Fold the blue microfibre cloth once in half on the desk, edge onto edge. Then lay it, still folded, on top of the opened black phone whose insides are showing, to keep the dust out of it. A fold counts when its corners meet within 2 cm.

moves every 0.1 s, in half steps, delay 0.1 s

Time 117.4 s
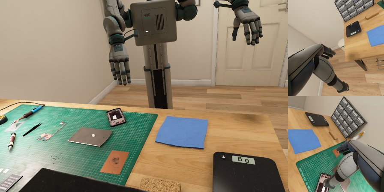C526 R474566433499600500514500401093t515490622i521603619m504605623r487605619l472601598e457459517 L598550456500600500487500599093t515510622i521397619m504395623r487394619l472398598e548455531

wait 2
Li501500500r500508502l500502501
Li502500500m501500500r500536501l501519507
Li502500500m502500500r501558485l504543503
Lr503559464l508559481
Lr504536463l509546467
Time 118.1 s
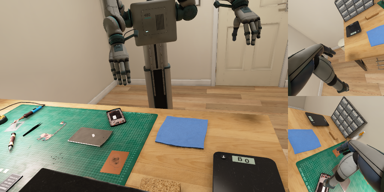C526 R474566433499600500514500401093t515490622i521603619m504605623r487605619l472601598e457459517 L598550456500600500487500599093t515510622i523397619m505395623r487432620l473420605e548455531

Lr502514474l506524471
Lr501502490l502506489
Lr501501495l501501498
Ll501501498
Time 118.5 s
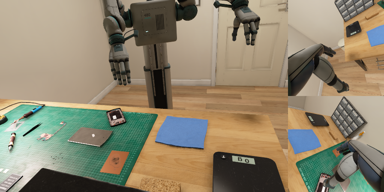C526 R474566433499600500514500401093t515490622i521603619m504605623r487605619l472601598e457459517 L598550456500600500487500599093t515510622i523397619m506395623r491468581l481467574e547455531

Ri501500500r500493502l500498501 Lr500501497
Ri502500500m501500500r500464501l501481507 Ll501500498
Rm502500500r501442485l504457503
Rm502500500r503441464l509441481
Ri501500500r504464463l509454467
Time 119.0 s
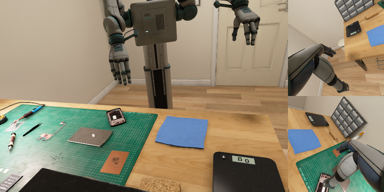C526 R474566433499600500514500401093t515490622i523603619m505605623r487568620l473580605e457459517 L598550456500600500487500599093t515510622i523397619m506395623r491468578l481468571e548455531

Rr503486474
Rl503494489
Rt500501500i500499500m500499500r500499495l502498495 Lt500499500i500501500m500501500
R506506498t500512500i500490503m500488500r500499497l501499497 L492508494500504500500t500488500i500510503m500512500
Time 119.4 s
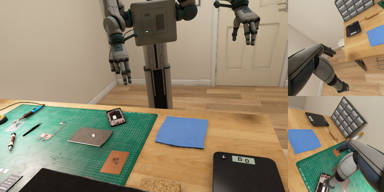C526 R474566433499600500514500401093t515490622i524603619m506605623r491532581l481534574e457459517 L598550456500600500487500599093t515510622i523397619m506395623r491468578l481468571e548455531

R516514497500502497500t500512500i500490503 L479520481500510500500t500488500i500510503
R526524496499502496500t500511500m500489500 L466534466500516500500t500489500m500511500
R533532493499502493500t500512500i500490502m500488500r500500499 L455546457500522500500t500488500i500510502m500512500
R539536491499502493500t500511500i500488501m500488500 L447554450500526500500t500489500i500512501m500512500
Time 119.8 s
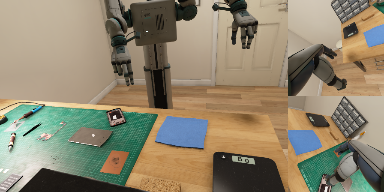C526 R477568432501600500513500401076t515502622i524594622m506593623r491531579l482532571e460460516 L594554452500600500493500600076t515498622i523406622m506407623r491468578l481468571e549456529

R542538491499504493500t500509500i500488501m500488500 L441558445500528500500t500491500i500512501m500512500
R543542492499504493500t500506500i500490500m500488500 L437560444500528500500t500494500i500510500m500512500
R546542493499504493500t500504500i500492500m500488500 L437562444499528498500t500495500i500509500m500512500
R546542493498504491500t500505500i500493500m500494500 L438562442499528498500t500495500i500507500m500506500e521540448
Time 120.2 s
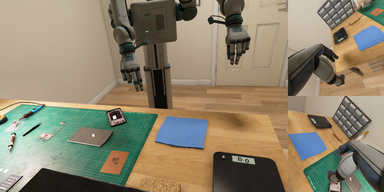C526 R486577430506600499511499401049t515514622i524579623m506577623r491531578l482532571e468465510 L582566441500600501514499599049t515486622i523421623m506423623r491468578l481468571e554462519

R545540491498502491500t500507500i500493500m500496500 L438560442498528501500t500493500i500507500m500504500
R543540492499502493500t500508500 L438560442498530501500t500492500
R543542492499504493500t500500499i500495499m500497499 L437560444500530500500t500500499i500505499m500503499l501500499
R543542492498504491500t501513496i499491498m500492497r500499496l501499497 L437560444499530498500t501487496i499509498m500508497r500501497l501501497
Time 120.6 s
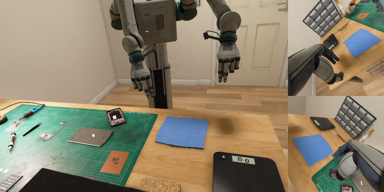C526 R495584429511599499509498400036t515520622i524571623m506570623r491531578l482532571e476472505 L570578430500600501532499595035t515480622i523429623m506430623r491468578l481468571e557472507

R543540492498504491500t500503500i500501500m500501500r500500499l501500500 L438560442497528500500t500497500i500499500m501499500r500501500l501500500
R543542492499504493500i500503501m500503501 L438560445498528501500
R540544492499504493500 L443560451498528501500r500500501
R535548492i500501500 L453560466500520500500
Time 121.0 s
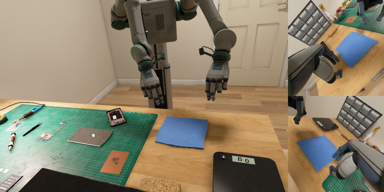C526 R505593427517599498506497400025t516527621i523567623m506567622r492531577l482532570e483480502 L556591418500600501551499586024t516472621i523433623m506433622r492469577l482468570e555487497

R528552492e514546480 L467558486
R519546494499500498500e503542479 L477548498497502500500
R513536497e501532486 L484538503
R509522498e501520492 L493522504
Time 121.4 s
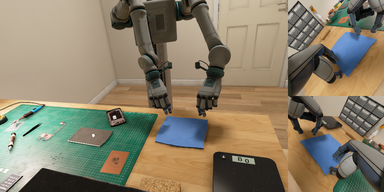C526 R512604425520598498504497400029t515525622i524569623m506570623r492531578l482532570e487490498 L547604412500600501561499579029t515474622i523430623m507430623r492469578l482468571e554500492

L497508503
hold
R498500501
hold
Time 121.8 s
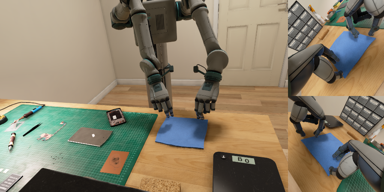C526 R514608425520598497504496400029t515525622i524569623m506570623r492531578l482532570e487492497 L546608413500600500561500579029t515474622i523430623m507430623r492469578l482468571e555501492

hold
R500502500 L502502499
R501508502 L500510497
R503514503 L500520497
R503518503 L500526494
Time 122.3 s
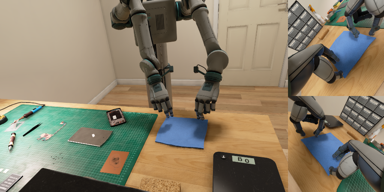C526 R513609425520598497504496400029t515525622i524569623m506570623r492531578l482532570e487493496 L546609413500600500561500579029t515474622i523430623m507430623r492469578l482468571e555502492

R503518500 L500522494
R503518500 L500518497
R501516502 L500514500
R500510500 L500510500
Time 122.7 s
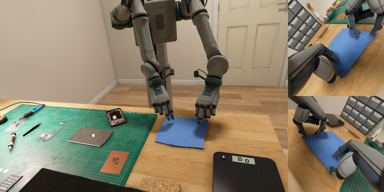C526 R514612425520598497504496400029t515525622i524569623m506570623r492531578l482532570e488496496 L546613412500600500561500579029t515474622i523430623m507430623r492469578l482468571e555507491

R500508500 L500508500
R503506500 L500508500
R503506500 L500508500
R500506500 L500506500
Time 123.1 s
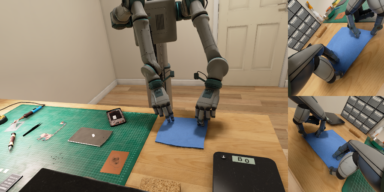C526 R514615425520598497504496400029t515525622i524569623m506570623r492531578l482532570e488498495 L546616412500600500561500579029t515474622i523430623m507430623r492469578l482468571e556508490

R500506500 L500506500
R500506500 Lm499500500
Li501500500
hold
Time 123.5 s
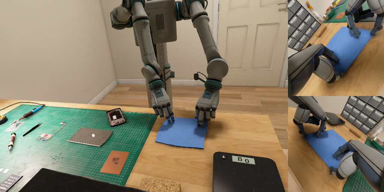C526 R514615425520598497504496400029t515525622i524569623m506570623r492531578l482532570e489499495 L546616412500600500561500579029t515474622i523430623m506430623r492469578l482468571e556509490

hold
Rt500506500i500495500m500495500 Lt500495500i500506500m500505500
R502506499 L499506498
Ri500494500m500495500 Lt500495500i500507499m500505500
R502506499t499505500i500494499m500495500 L499508498t500495500i500507499m500505500
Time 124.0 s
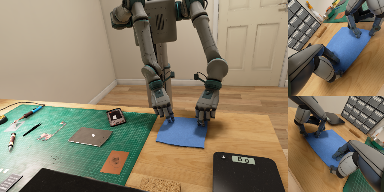C526 R515615425520598497504496400022t516529622i524566623m506566623r492531578l482532570e489499495 L546616412500600500561500579023t515472622i524434623m506434623r492469578l482468571e556509490

R503508497i500495499m500495500 L499508498t500495500m500505500
R502508496t500504500i500496499m500495500 L497508497t500495500m500505500
Rt500504500i500499500m500495500 Lt500495500i500504499m500505500
Rt500504500m500495500 L499508498t500495500i500505499m500505500
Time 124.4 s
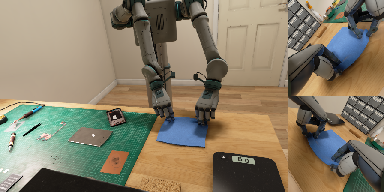C526 R515615425520598496504495400011t515534622i524559622m506561623r492531578l482532570e489499495 L545616411500600500561500579012t515467622i524441622m506440623r492469578l482468571e556510490

R502510499t500505500m500495500 L497508500t500495500m500505500
R502510499t500505500i500496499m500494500 Lt500495500i500504499m500505500
Rt499505500m500494500 L497508497t501494500i500505499m500505500
R500510500t499506499i500496499m500500499 Lt501495499i500505498m500506499
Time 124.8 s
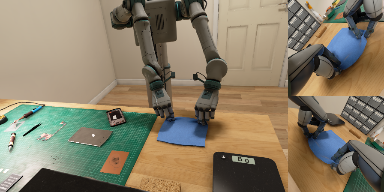C526 R515615424520598496504495400004t516538623i524558622m506556623r492531578l482532570e489500495 L545616411500600499561500579003t514463623i524445621m506445623r492469578l482468571e555510490

R502510499i500497499m500501499 L499510498t501498499i499505498m500507499
Rt499503498i500497499 L499510498t502488495i498505498m500506497r500500499
Rt499502499i500497499 Lt504473488i496510496m498512493r500501497l501500497
Ri500503501 Lt506461477i495516492m497518488r500501496l502501496
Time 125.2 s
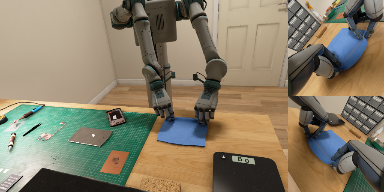C526 R515615424520598496504495400003t516538623i524555621m507557623r492531578l482532570e489500495 L545616411500600499561500579000t514463623i524450620m507448624r492469578l482468570e555510490

Lt508459474i494518491m499520487r500501496
Ri499497499 Lt508460475r500501496l502501496
Lr500501496l501501496
R500506500 L500506500t507460475r500501496l501501496
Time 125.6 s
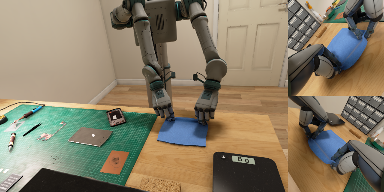C526 R515615424520598496504496400003t515538623i524556621m507557623r492531578l482532570e489500495 L545616411500600499561500579000t514461622i524450620m506449623r492470574l483469565e555510490

R500496500 L498494501m498520488r500501496l501500496
R502482499i500504501e491482502 L498482501r500501496l501500497
R502472499e486476502 L499474498t507459475r500501496l501500497
R500470500t501510496i499504501m499496498e484478500 L499470498m498521487r500501496l500500498
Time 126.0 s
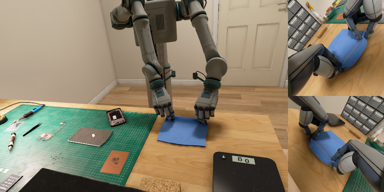C526 R515613423520598497504496400004t515538623i524557622m507557623r492531578l482532570e488498495 L545614411500600500561500579000t514461622i524450620m506448623r492472569l484470560e554508491

R500484500t503524488i498494498m499489494r500499496l501500497e490486501 L498482501r500500496
Rt505535478i497486495m498482490l501499496 Lt507459474i493518490l500499499
Rt506536476i498484494m499481489r500499496l502499496 Ll500499499
Rr500499496l502500496 Lr500500497
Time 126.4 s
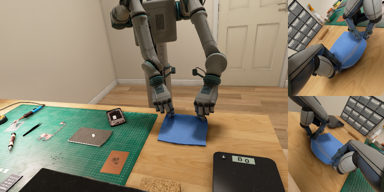C526 R516610424520598497504496400000t516542621i523558622m508556622r492531575l482531567e486495495 L544611411500600500561500579000t514460623i524450620m506448623r492472566l483469557e554505491

Rr500499496l502500496
R498498501t505535477r500499496l501499496 Lr500499498
Ri496486495r500499496l500499496
Rr500499496l500499496
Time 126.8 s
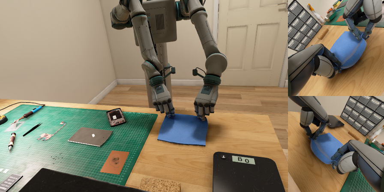C526 R515610424520598497504496400000t517543621i525557621m504555622r492530571l484531562e486495495 L544611411500600500561500579000t514460623i525450620m506448623r492472564l483469557e554505491

Rr500499496
Rm501482490r500499496l501501498 L501498502
R498484501i497485494r500500496 L501482504
R498462504l500501499 L499462508
R497436505 L498440513
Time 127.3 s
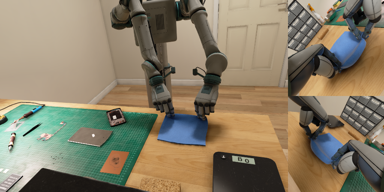C526 R515609424520598497504496400000t516544621i524558622m504555622r492528566l484531557e486494496 L544609411500600500561500579000t514460623i525450620m506448623r492471564l483469557e554504491

R496422508r500501497 L499422517e494436521
R498412510501498502500 L499412517e504428526
R498412513 L497412518e497432531
R496420511 L497422515e492442531
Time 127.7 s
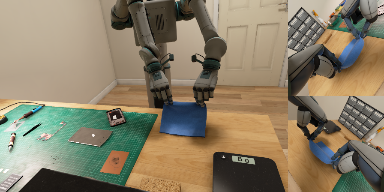C526 R514595425520598497504496400000t516544621i524558622m504555622r492529564l483531556e484481502 L544596413500600499561500579000t514460623i525450620m506448623r492471564l483469557e553490496

R496432511 L497434515e502452527
R498448510 L496450511e507462520
R498466507 L498464507e500476516
R500480503 L500480503501500502500
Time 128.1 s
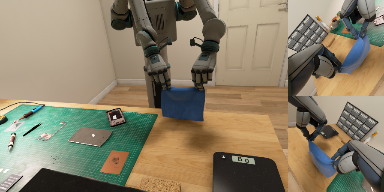C526 R514578428519598497505496400000t516544621i524558622m504555622r492529563l483531556e482471509 L543579417500600499561500579000t514460623i525450620m506448623r492471564l483469557e553479502

hold
hold
hold
hold
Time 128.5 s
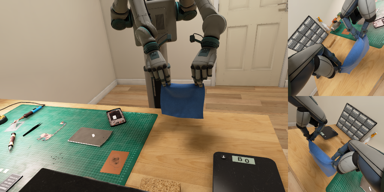C526 R513575428519598497505496400000t516544621i524558622m504555622r492529563l483531556e481469511 L543577417500600500561500579000t514460623i525450620m506448623r492471564l483469557e552478503

hold
hold
hold
hold
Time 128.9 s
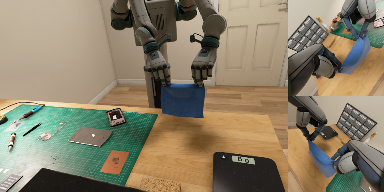C526 R513575428519598497505496400000t516544621i524558622m504555622r492529563l483531556e481469511 L543577418500600500561500579000t514460623i525450620m506448623r492471564l483469557e552478503

R497514490 L495512491
R492528478499500498500 L490526479
R487542466 L487540466
R484550459499502498500 L484550459
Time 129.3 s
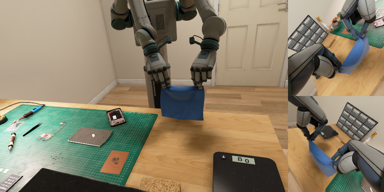C526 R513577427519598497505496400000t516544621i524558622m504555622r492529563l483531556e480472508 L543578416500600500561500579000t514460623i525450620m506448623r492471564l483469557e552481501

R481556456 L483556455
R481558453 L481556450499500498500
R480556451 L481554450
R480554454 L483552452
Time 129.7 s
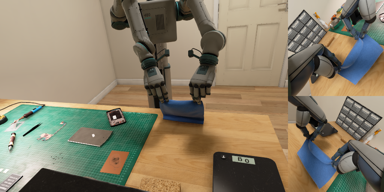C526 R510590417520598497505496400000t516544621i524558622m504555622r492529563l483531556e477483498 L539591406500600501561499579000t514460623i525450620m506448623r492471564l483469557e550495494

R482546460 L484546459
R487536469 L487538466
R491526477 L491526474
R493518485 L493518482
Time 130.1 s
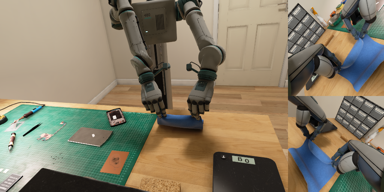C526 R506600408521598497505496400000t516544621i524558622m504555622r492529563l483531556e474494491 L535601397500600501561499579000t514460623i525450620m506448623r492471564l483469557e551513491

R496510493 L498510491
hold
hold
hold
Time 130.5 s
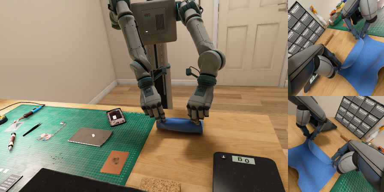C526 R505603406521598497505496400000t516544621i524558622m504555622r492529563l483531556e473498490 L535603395500600500561500579000t514460623i525450620m506448623r492471564l483469557e552519490

L500500500
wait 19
R501500502
R503502510 L504502507
R510504521 L508506519
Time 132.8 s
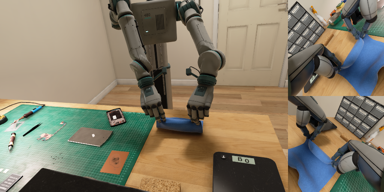C526 R505602406521598497505496400000t516544621i524558622m504555622r492529563l483531556e473498490 L535603395500600500561500579000t514460623i525450620m506448623r492471564l483469557e552519490

R514508532501502502500 L509508529
R516510541 L513510537500502500500e505456503
R517514545 L516516541e515458503
R519520547 L518522543
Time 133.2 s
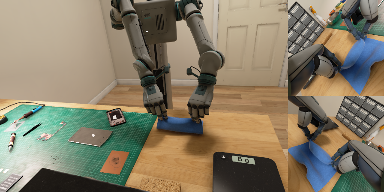C526 R508604412520598497504496400000t516544621i524558622m504555622r492529563l483531556e477495492 L537605401500600500561500579000t514460623i525450620m506448623r492471564l483469557e552511491

R519526544500502500500 L515526542
R515528540 L514526538500502500500
R509530523 L509528523
R504530507 L502530509
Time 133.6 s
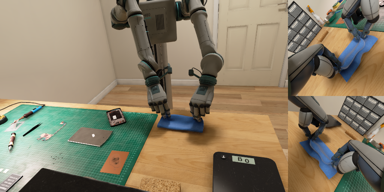C526 R511609422520598496503496400000t516544621i524558622m504555622r492529563l483531556e483494494 L540610409500600499562500578000t514460623i525450620m506448623r492471564l483469557e556505491

R497524497 L499526498
R495518494 L498518494
L499510496
R500504500
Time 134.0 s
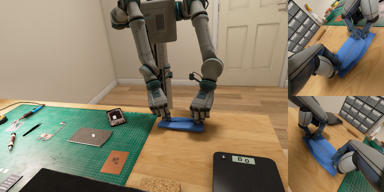C526 R511614422520598496503496400000t516544621i524558622m504555622r492529563l483531556e483498493 L540615410500600500562500578000t514460623i525450620m506448623r492471564l483469557e557509490

hold
hold
hold
Rt505533478i497485495r499500499 Lt507460475i493518491m498521487
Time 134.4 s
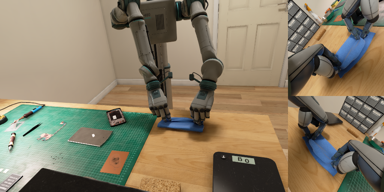C526 R511614422520598496503496400000t516544621i524558622m504555622r492529563l483531556e483498493 L540615410500600499562500578000t514460623i525450620m506448623r492471564l483469557e557509490

R500504497t503522487i498492498m501490495r499500503l500500502 L499504498t505472484i496509496m499511492r499500502l501500503
R500504494t500497498i500506501m502507500r500499506l500500508 L497504497t502498497i499491502m500492499r499500503l500500504
Rt498478501i500514501m502518501r500501508l500501512 L496504495t501517499i500478503m500482500r499499509l500500510
R499502496t498475501i500514500m501520501l500501507 Lt501522500i501478502m501478500l499499511
Rt498478502i500515500m501518501r499501503 L497502497t500522501i499480501m500479500
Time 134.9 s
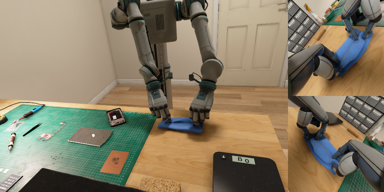C526 R511614422520598496503496400009t517538620i523564623m506562622r492529570l482531563e483499493 L540615409500600499562500578007t515463621i524440622m506440622r492471569l483469561e556510490

R500500494t500492500i500510499m501512500r499501503l500501502 L497502497t500509500i499486500m500485499r500499503l500498505
Rt500499500i500507499 L497502497t500501500m500491500r500499503
R500502494i500503500r500501503l500501502 L497502497r500499503
Ri500500501m500501501r500501503l500500502 L497502497i500499499m500499500
